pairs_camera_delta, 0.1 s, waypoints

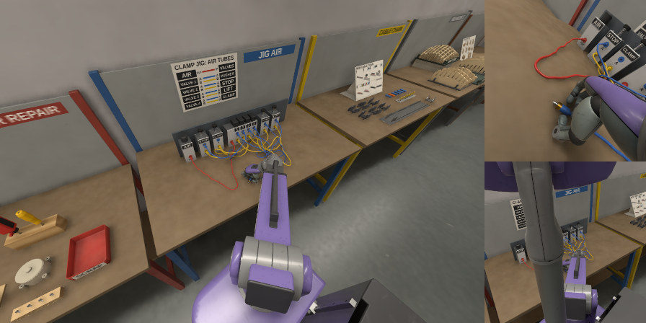R 45 113 1045, -6 71 70, -88 -37 30, 12, tips 17 26 104, 17 69 105, 6 36 87, -8 31 78, -18 32 70. Base. Camera 838, 0 -68 -73

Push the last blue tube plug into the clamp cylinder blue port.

position x=+1 y=+3 z=+2 grip=-7 thumb thumb_x=+0 thumb_y=+5 thumb_z=-1 index index_x=+0 index_y=-4 index_z=+0 middle middle_x=+0 middle_y=+0 middle_z=+0 ring ring_x=+0 ring_y=+0 ring_z=+0 little little_x=+0 little_y=+0 little_z=+0 | base forward=+0 left=+0 turn_left=+0.0
